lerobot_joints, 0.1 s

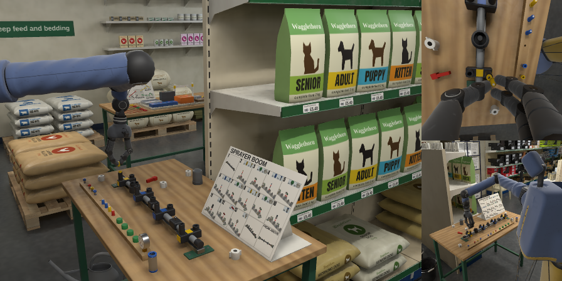R joints 105 69 -117 111 -77 7 -5, 615 -489 998, -9 8 -99, -72 68 12, 1, tips 0 -12 177, 15 15 178, -15 9 177. Torso joints 811. Base. Camera -946 -1318 1584, 93 23 -28, 24 -97 -1
{"j1.pos": 105.1, "j2.pos": 68.7, "j3.pos": -116.9, "j4.pos": 111.5, "j5.pos": -77.3, "j6.pos": 6.9, "j7.pos": -5.1, "grip.pos": 1, "thumb_x.pos": 0.0, "thumb_y.pos": -12.0, "thumb_z.pos": 176.7, "index_x.pos": 15.2, "index_y.pos": 14.6, "index_z.pos": 178.0, "middle_x.pos": -15.2, "middle_y.pos": 8.5, "middle_z.pos": 177.4, "t1.pos": 810.6, "forward.pos": 0.0, "left.pos": 0.0, "turn_left.pos": 0.0}

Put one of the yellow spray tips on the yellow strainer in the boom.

{"j1.pos": 104.4, "j2.pos": 68.2, "j3.pos": -117.0, "j4.pos": 110.8, "j5.pos": -76.6, "j6.pos": 6.7, "j7.pos": -5.3, "grip.pos": 0, "thumb_x.pos": 0.0, "thumb_y.pos": -9.1, "thumb_z.pos": 175.3, "index_x.pos": 15.2, "index_y.pos": 10.3, "index_z.pos": 177.0, "middle_x.pos": -15.2, "middle_y.pos": 9.0, "middle_z.pos": 177.3, "t1.pos": 810.6, "forward.pos": 0.0, "left.pos": 0.0, "turn_left.pos": 0.0}
